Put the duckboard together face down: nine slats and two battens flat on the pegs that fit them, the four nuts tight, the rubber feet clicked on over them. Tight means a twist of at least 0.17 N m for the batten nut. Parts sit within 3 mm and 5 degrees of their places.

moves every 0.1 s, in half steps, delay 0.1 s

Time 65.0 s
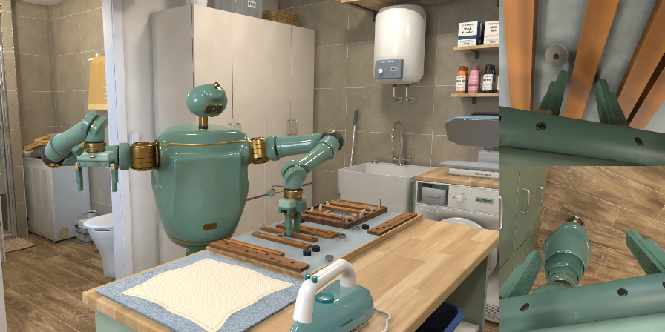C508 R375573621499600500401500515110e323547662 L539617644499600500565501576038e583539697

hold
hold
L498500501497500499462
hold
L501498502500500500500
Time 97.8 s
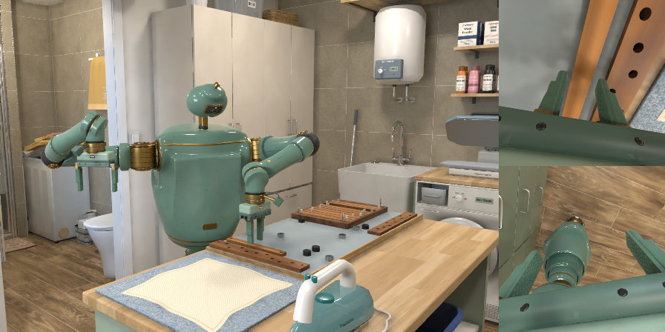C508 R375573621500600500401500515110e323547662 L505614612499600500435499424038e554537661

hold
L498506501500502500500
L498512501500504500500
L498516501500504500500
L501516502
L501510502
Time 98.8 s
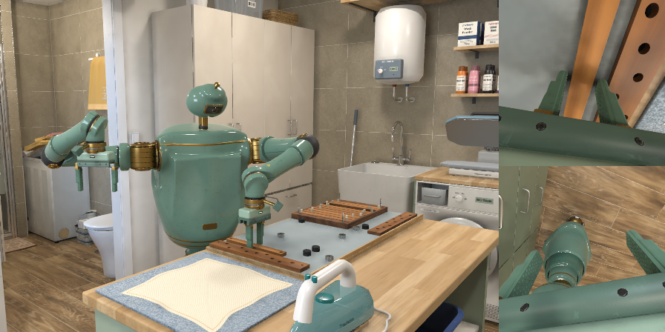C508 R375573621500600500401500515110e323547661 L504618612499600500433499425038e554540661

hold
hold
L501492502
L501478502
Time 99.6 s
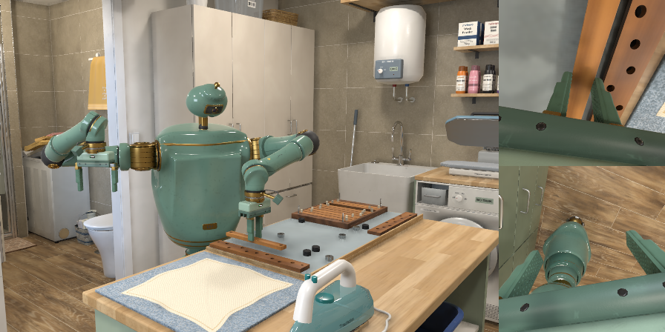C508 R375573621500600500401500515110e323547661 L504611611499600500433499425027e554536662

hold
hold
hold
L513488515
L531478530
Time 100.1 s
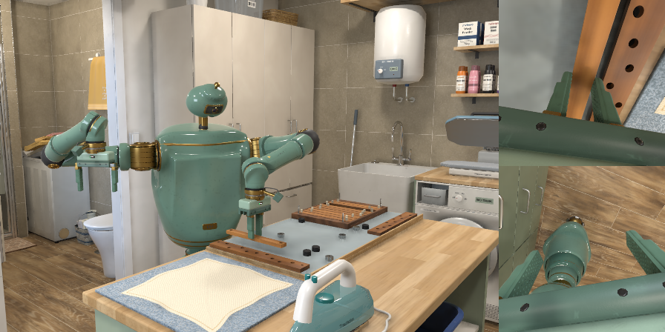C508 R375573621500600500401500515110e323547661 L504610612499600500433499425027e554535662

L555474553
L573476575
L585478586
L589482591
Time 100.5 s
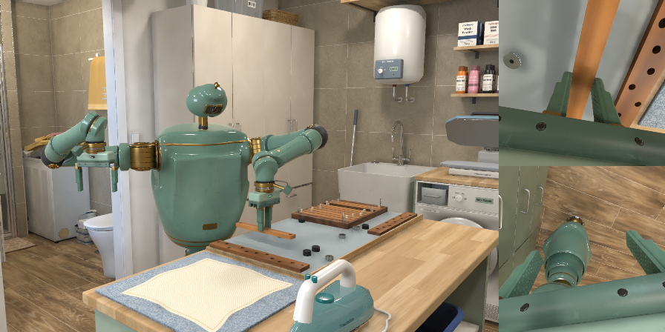C508 R375573621500600500401500515110e323547662 L515605622499600499433498426027e565531672

L587486592
L587488592504498499500
L587488593
L585490594
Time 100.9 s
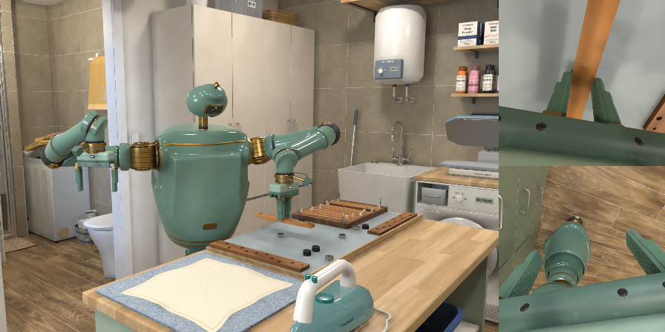C508 R375573621500600500401500515110e323547662 L533602641499600499434498425027e580531695

L585492594
L585492594
L584494595
L584494597
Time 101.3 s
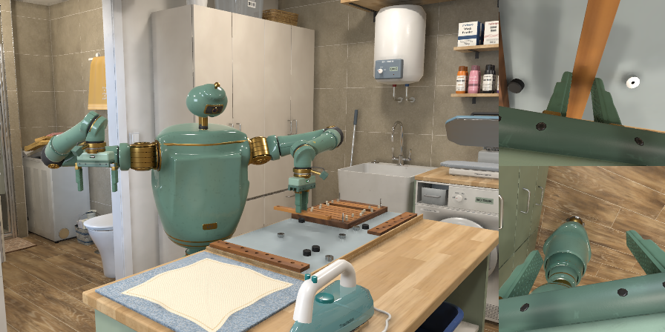C508 R375573621500600500401500515110e323547662 L551600660499600499434499425027e588537723

L584496597
L584498597502498499500
L582498597
L582500597
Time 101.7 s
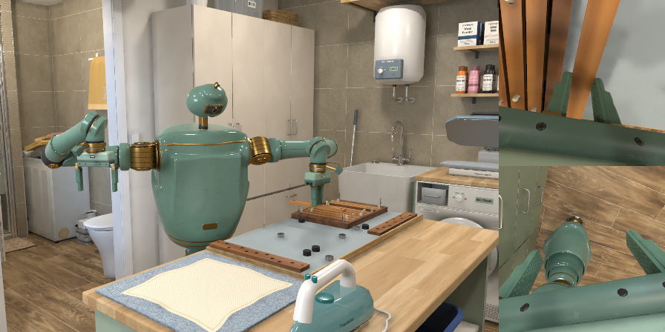C508 R375573621500600500401500515110e323547662 L568599681499600499434498425027e585553752

L582502597e449560582
L581504600e447538576
L579504600e449512569
L579506600e451504562
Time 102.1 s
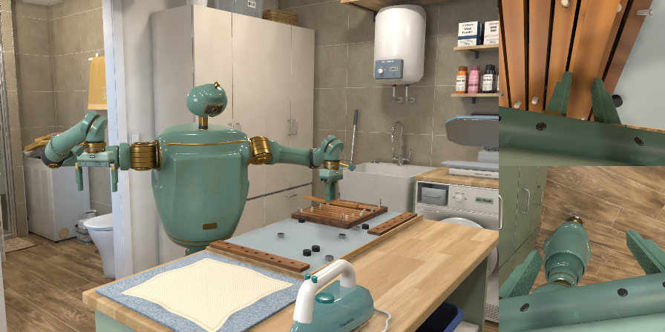C508 R375573621500600500401500515110e323547662 L585599701499600499435498424027e574565770

L579508600501498497500e455508548
L578514598e462506538
L569520589e470516524
L556524574e477524514
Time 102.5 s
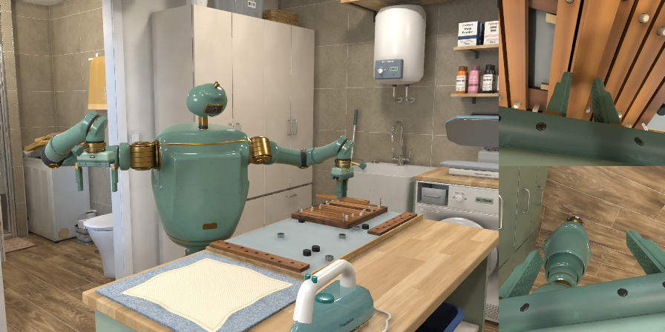C508 R375573621500600500401500515110e323547662 L599600719499600499435499424027e564567781

L537526549e485526505
L519526527e490522501
L510516511e497516497
Le499506498
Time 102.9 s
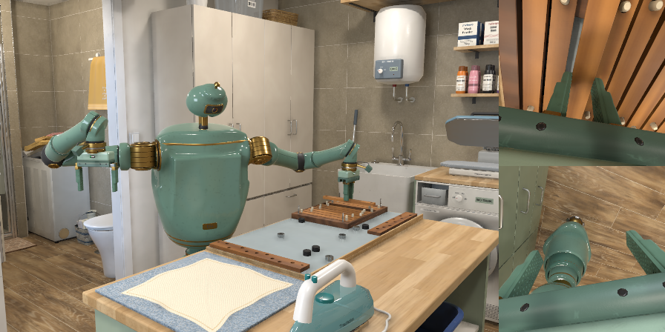C508 R375573621500600500401500515110e323547662 L609606732500600499435499424027e560572783

hold
hold
L498512501
L500524500
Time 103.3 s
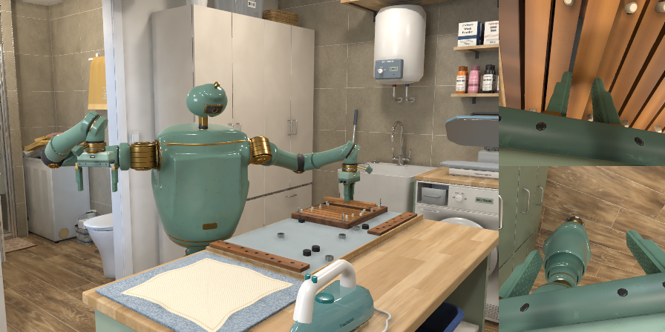C508 R375573621500600500401500515110e323547662 L610607733500600499435500424027e560572783

L500530500
L500526500
L498516501
L498506501
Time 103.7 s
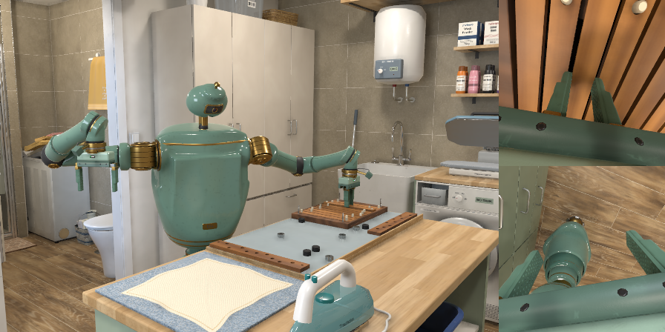C508 R375573621500600500401500515110e323547662 L610613733500600499435500424027e559576782

hold
L500500500
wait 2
L500500500500500500515
L500500500500500500508
hold
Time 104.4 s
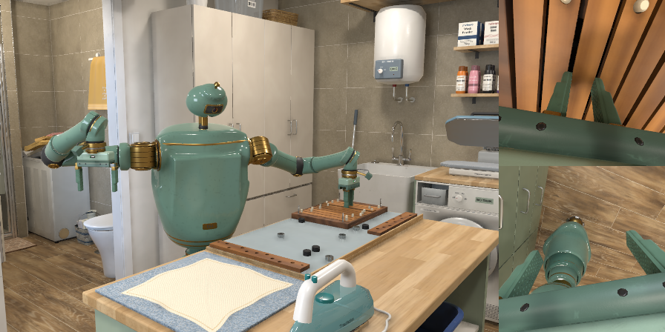C508 R375573621500600500401500515110e323547662 L610614733500600500435500424027e559576782

hold
L496494493
L486480482e506488500
L467474458e515478495
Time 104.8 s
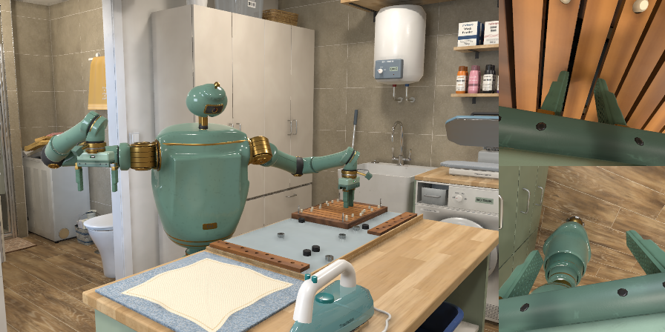C508 R375573621500600500401500515110e323547662 L609613733500600500435500424035e559576782

L447476429e524470490
L432482409e535468478
L425486400e543466469
L423490399501500502525e551464456
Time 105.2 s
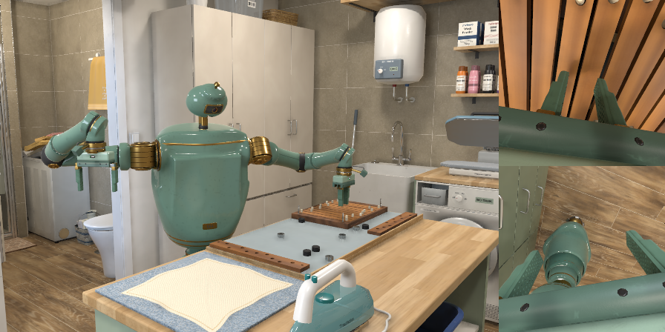C508 R375573621499600500401500515110e323547662 L600608719501600500435500424035e564570780

L423494399e556460446
L423494399e558460433
L423496399e558458420
L423496399
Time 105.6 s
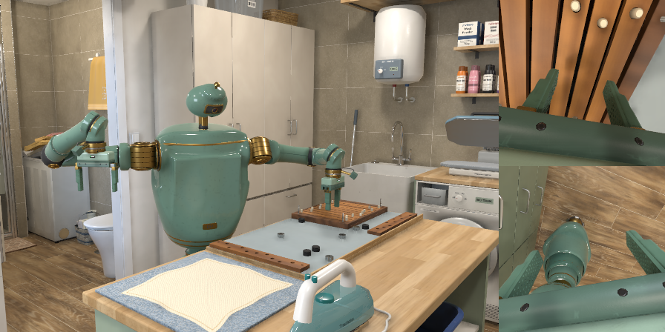C508 R375573621499600500401499515110e323547661 L584607698500600501435501424060e575562769

L423496399
L423498399
L424498396
L424498396
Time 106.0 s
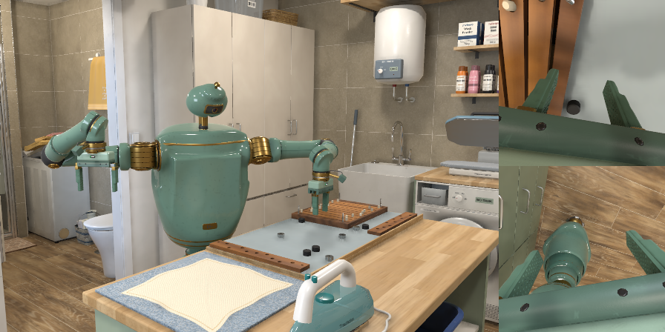C508 R375573621499600500401499515110e323547661 L568607676500600501435501424060e587550746

L424500396e503446360
L425500398
L425500398
L422500397
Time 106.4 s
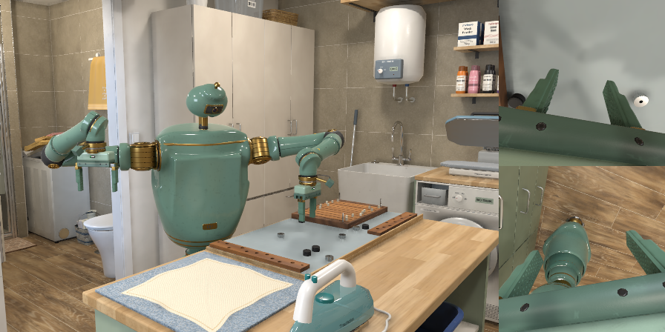C508 R375573621499600500401499515110e323547661 L552607655500600501435501424060e588539716

L422502397
L422502397
L425504398
L424504396
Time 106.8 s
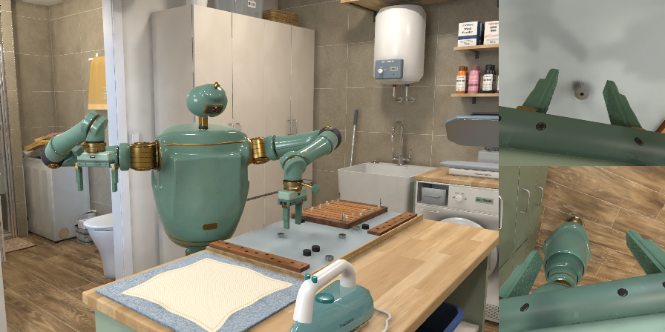C508 R375573621499600500401499515110e323547661 L538608636499600502435501424060e578535689

L425506398
L423508399
L425508398
L428510403
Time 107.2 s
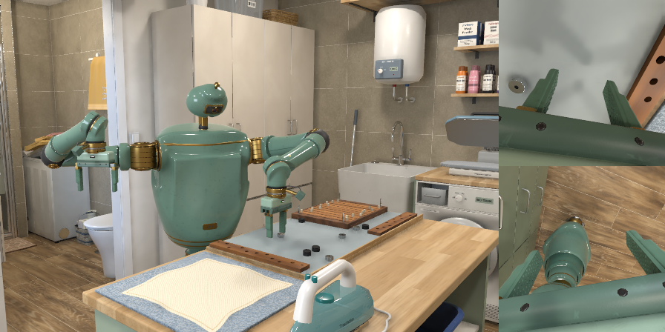C508 R375573621499600500401499515110e323547661 L520610612499600502435500424060e562536668

L437512416
L452514436
L469514457
L486510475
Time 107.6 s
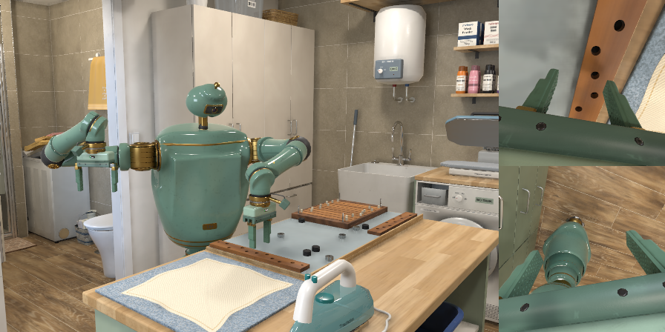C508 R375573621499600500401499515110e323547661 L507612595498600502435500424060e544542655

L496504489
L499500496
hold
hold
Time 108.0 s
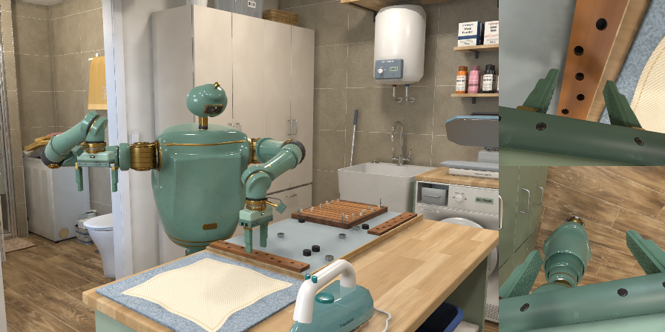C508 R375573621499600500401500515110e323547661 L505614591499600501435500424060e540544653

L500508500
L502518499
L501524502
L501522502
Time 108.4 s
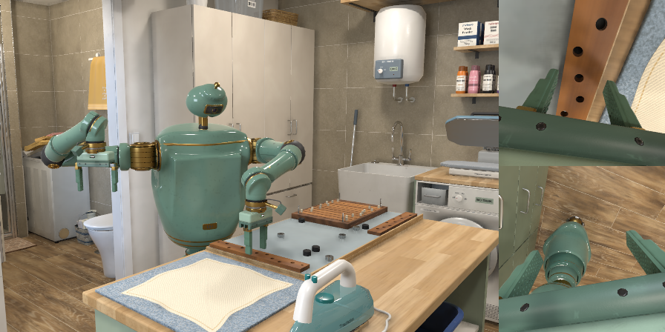C508 R375573621500600500401500515110e323547662 L505616591498600501435499424060e540545653

L500514500
L500504500
hold
L501500502500500500460
